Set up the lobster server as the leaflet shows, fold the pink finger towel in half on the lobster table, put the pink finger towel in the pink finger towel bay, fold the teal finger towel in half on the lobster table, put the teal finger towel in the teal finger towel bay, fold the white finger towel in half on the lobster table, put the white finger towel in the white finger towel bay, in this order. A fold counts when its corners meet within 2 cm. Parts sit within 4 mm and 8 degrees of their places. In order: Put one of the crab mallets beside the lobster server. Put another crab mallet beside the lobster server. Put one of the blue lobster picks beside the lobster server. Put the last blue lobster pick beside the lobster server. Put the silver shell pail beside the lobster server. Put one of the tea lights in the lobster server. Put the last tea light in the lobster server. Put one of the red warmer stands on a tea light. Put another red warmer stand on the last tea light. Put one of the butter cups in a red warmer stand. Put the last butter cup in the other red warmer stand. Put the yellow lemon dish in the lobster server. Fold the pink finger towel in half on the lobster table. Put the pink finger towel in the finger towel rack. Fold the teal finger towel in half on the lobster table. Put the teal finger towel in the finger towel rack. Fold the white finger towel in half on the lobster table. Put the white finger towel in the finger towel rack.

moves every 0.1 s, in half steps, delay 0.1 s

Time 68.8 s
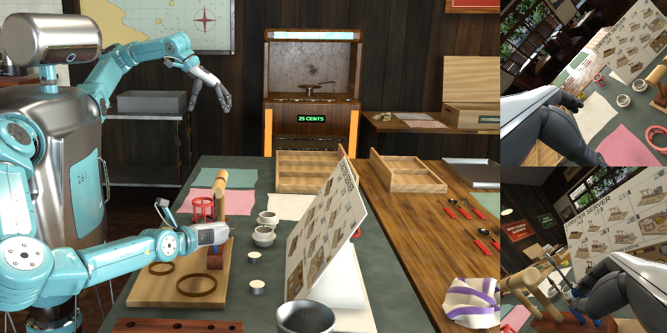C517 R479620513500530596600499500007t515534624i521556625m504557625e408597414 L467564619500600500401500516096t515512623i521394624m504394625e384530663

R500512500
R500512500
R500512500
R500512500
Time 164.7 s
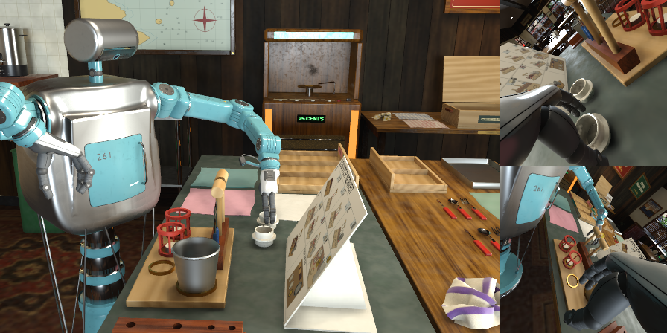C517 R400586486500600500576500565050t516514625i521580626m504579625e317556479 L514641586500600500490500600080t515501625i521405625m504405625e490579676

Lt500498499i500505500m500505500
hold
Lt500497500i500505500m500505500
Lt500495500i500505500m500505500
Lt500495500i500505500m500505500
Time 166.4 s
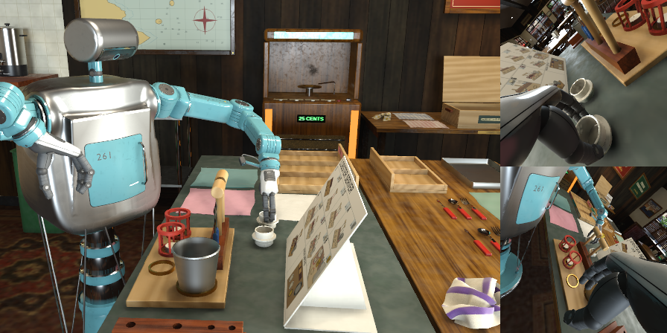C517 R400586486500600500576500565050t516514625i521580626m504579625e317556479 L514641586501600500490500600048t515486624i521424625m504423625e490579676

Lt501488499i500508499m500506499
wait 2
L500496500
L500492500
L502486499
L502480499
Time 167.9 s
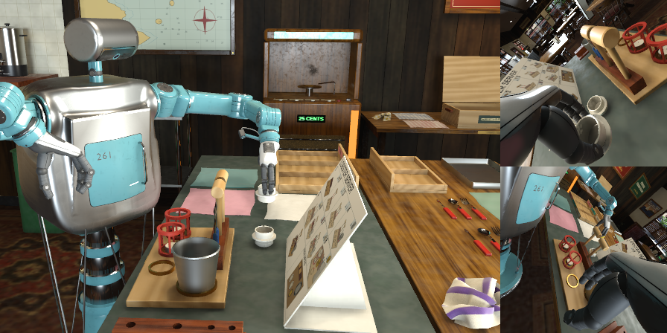C517 R400586486500600500576500565050t516514625i521580626m504579625e317556479 L512614587501600500496500600048t515486624i521424625m504424625e490570679

L479416505501516502500
L477414506501516502500
L476414504500516500500
L472416504500518500500
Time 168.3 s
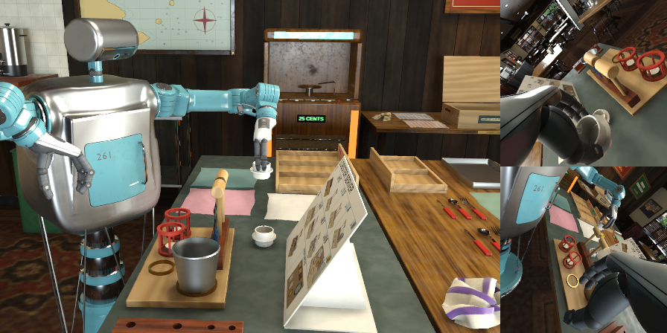C517 R400586486500600500576500565050t516514625i521580626m504579625e317556479 L507596588501600499507501600048t515486624i521424625m504424625e491566678

L459424498501522502500
L445436490501524502500
L431458480500526500500
L424478470500526500500e516492467
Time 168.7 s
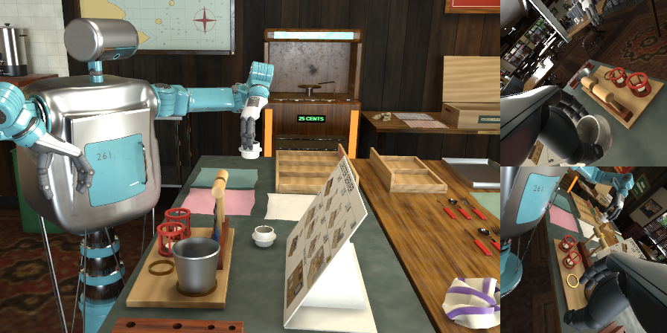C517 R400586486500600500576501565050t516514625i521580626m504579625e317556479 L496582586501600499524500597048t515486624i521424625m504424625e494564673

L420492465501526502500e517496464
L418494465501526502500
L417496468500526500500
L417496468500526500500
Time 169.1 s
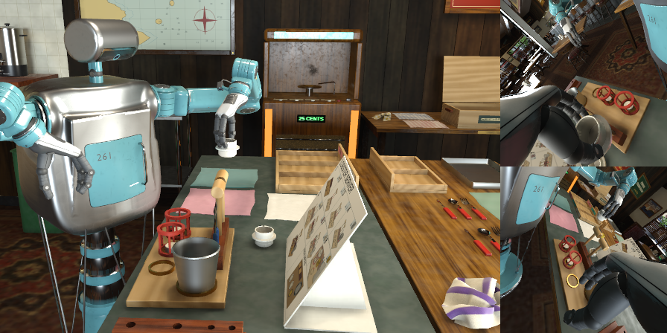C517 R400586486500600500576500565050t516514625i521580626m504579625e317556479 L479581579501600500542500591048t515486624i521424625m504424625e498563664

L418506465500526500500
L423518462501522502500
L434536462499518503500
L442552463498514501500
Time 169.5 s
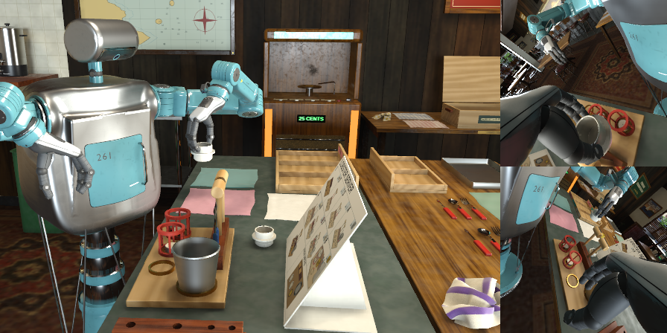C517 R400586486500600500576501565050t516514625i521580626m504579625e317556479 L462585571500600500557500582048t515486624i521424625m504424625e500565651

L449562465498510501500
L452566466500506500500e499528460
L457570469500506500500e497530463
L462568471500506500500e497534467
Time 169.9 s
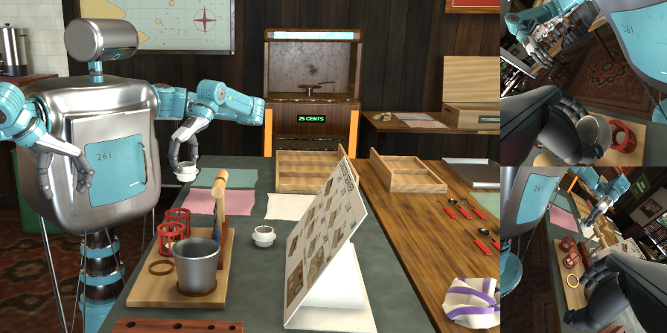C517 R400586486500600500576501565050t516514625i521580626m504579625e317556479 L452599564501600500562500579048t515486624i521424625m504424625e500572642

L474562480
L485552486498502501500
L492544494
L497534497
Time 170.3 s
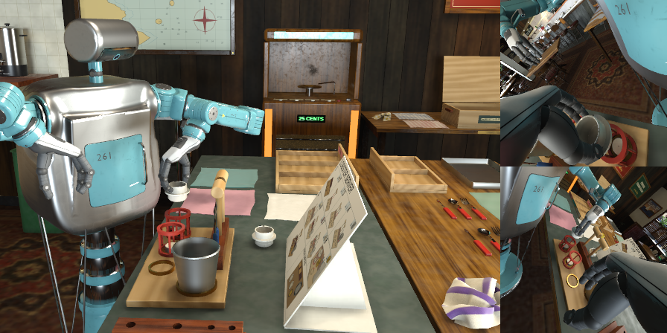C517 R400586486500600500576500565050t516514625i521580626m504579625e317556479 L448611561500600500563500577048t515486624i521424625m504424625e499578639

L499526498
L499520498
L500516500
L500512500
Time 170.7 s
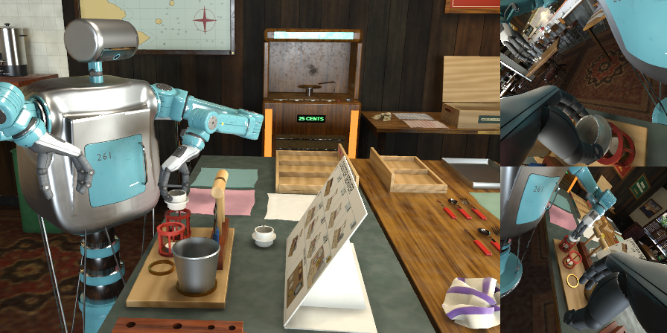C517 R400586486500600500576500565050t516514625i521580626m504579625e317556479 L448615560500600500563500577048t515486624i521424625m504424625e499581639

L500510500
L500508500
hold
hold
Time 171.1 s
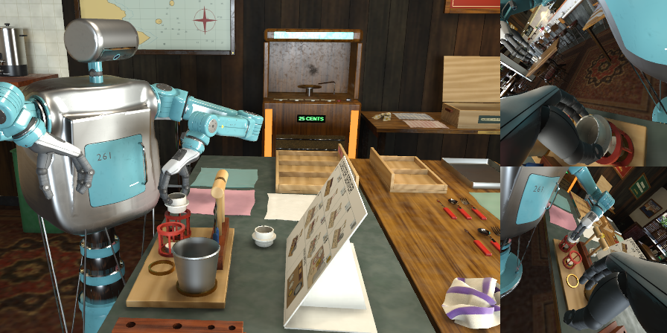C517 R400586486500600500576500565050t516514625i521580626m504579625e317556479 L448617560500600500563500577048t515486624i521424625m504424625e498582640

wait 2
L501500502
L501502502501500497500
hold
L502500499
hold
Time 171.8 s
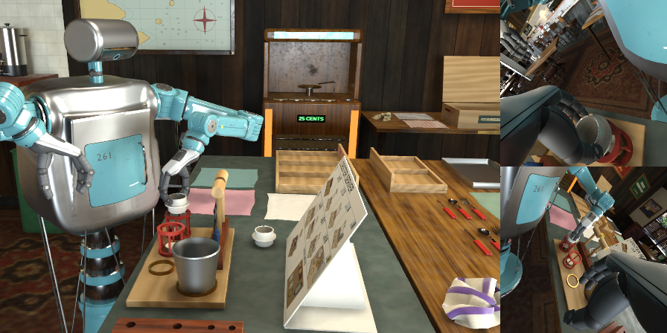C517 R400586486500600500576500565050t516514625i521580626m504579625e317556479 L448617561501600500563499577048t515486624i521424625m504424625e498582639

L500502500
L500506500
L500508500
L500506500
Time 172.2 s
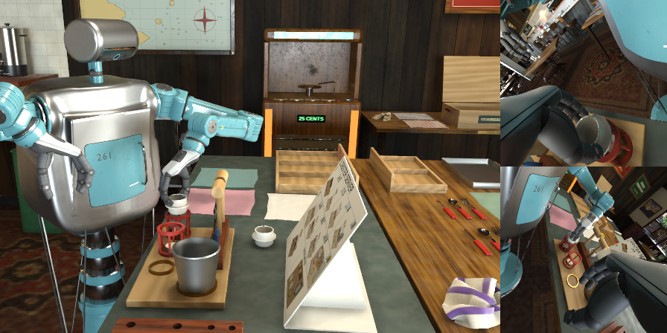C517 R400586486500600500576500565050t516514625i521580626m504579625e317556479 L448619561501600500563499577048t515486624i521424625m504424625e498582640

L500504500
L500504500
L500506500
L500508500i499508499m501505499
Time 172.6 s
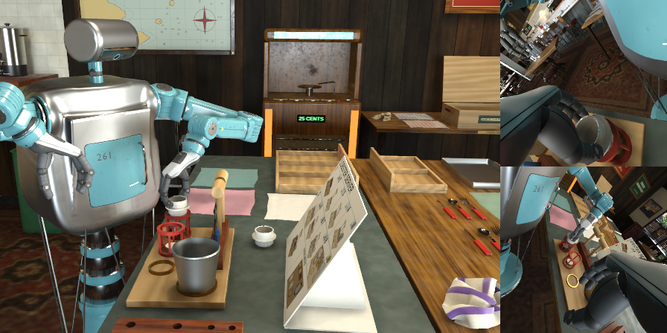C517 R400586486500600500576500565050t516514625i521580626m504579625e317556479 L448620561501600500563499577048t515486624i521424625m504424625e498583640

L500510500
L500510500
L500508500
L500508500
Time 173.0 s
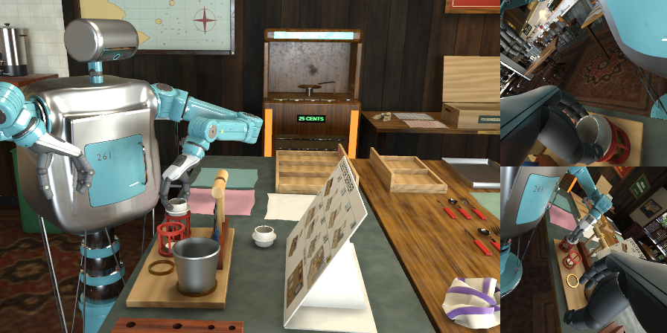C517 R400586486500600500576500565050t516514625i521580626m504579625e317556479 L448622561501600500563499577048t515486624i521424625m504423625e498584640

L500508500
L500508500
L500506500
L500506500
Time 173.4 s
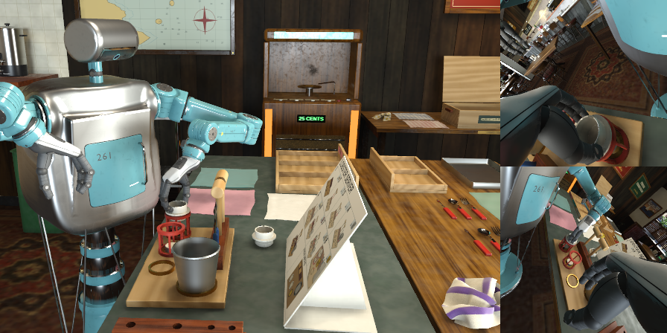C517 R400586486500600500576500565050t516514625i521580626m504579625e317556479 L448623561501600500563499578048t515486624i521424625m504423625e497585641

hold
L501504502
hold
L500504500
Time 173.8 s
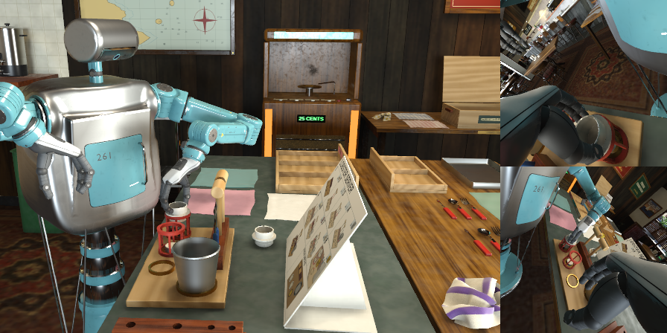C517 R400586486500600500576500565050t516514625i521580626m504579625e317556479 L448624561501600500563499577048t515486624i521424625m504424625e497585641

L500506500
L500500500
hold
L500500500
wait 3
Lt500489499i499507499m501504499
Lt500496500i500503500m500502500
Lt500501500i500499500m500499500
Lt500501500i500499500
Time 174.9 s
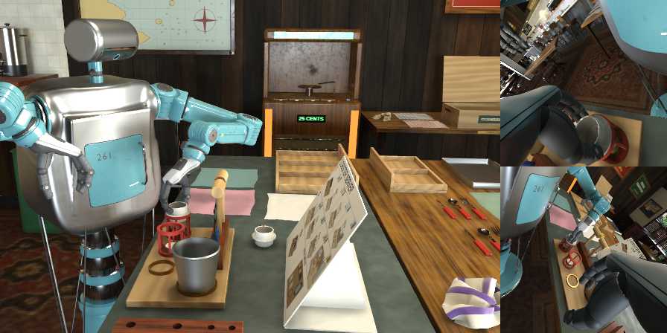C517 R400586486500600500576500565050t516514625i521580626m504579625e317556479 L448624561501600500563499577052t515489624i521422625m504422625e497585641

Lt500501500i500498500m500498500
Lt500502500i500498500m500498500
Lt500504500i500495500m500495500
Lt500509500i500489500m500489500
Lt500512500i500485500m500486500
Lt500508500
hold
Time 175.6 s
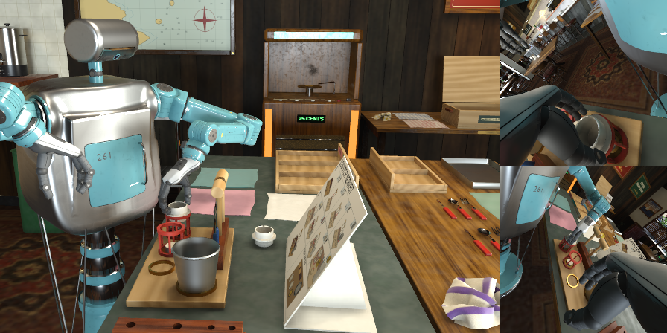C517 R400586486500600500576500565050t516514625i521580626m504579625e317556479 L448624561501600500563499577075t515499624i521409626m504409626e497585641

hold
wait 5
L500498500
L500494500
L500490500
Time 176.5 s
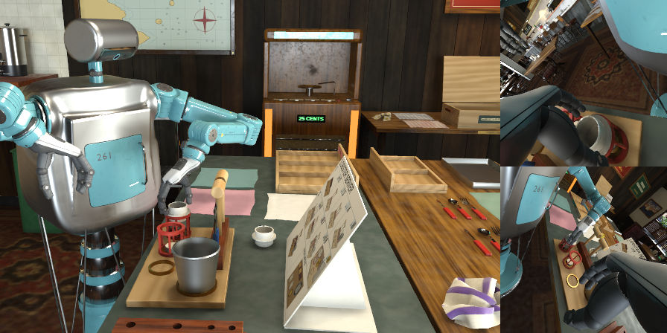C517 R400586486500600500576500565050t516514625i521580626m504579625e317556479 L448624561501600500563499578080t515501624i521406625m504406625e497585641

L500488500
L500484500
L500478500
L500472500
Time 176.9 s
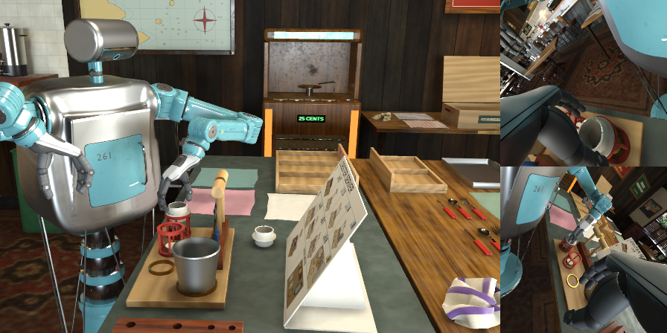C517 R400586486500600500576500565050t516514625i521580626m504579625e317556479 L448620561501600500563499577080t515501624i521406625m504406625e498583640

L497468499
L497476499
L500490500
hold
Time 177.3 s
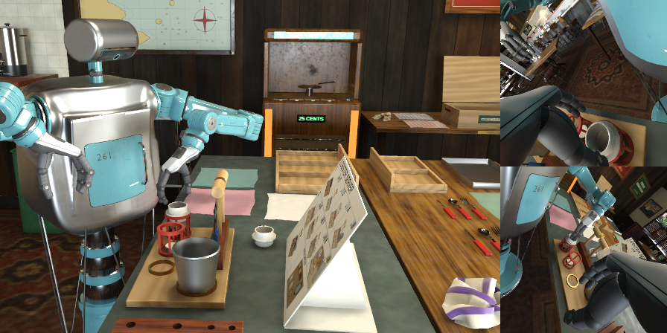C517 R400586486500600500576500565050t516514625i521580626m504579625e317556479 L448615561501600500563499577080t515501624i521406625m504406625e499581639

hold
hold
L508464499500498500500
L520428502500494500500
L536416504500490500500
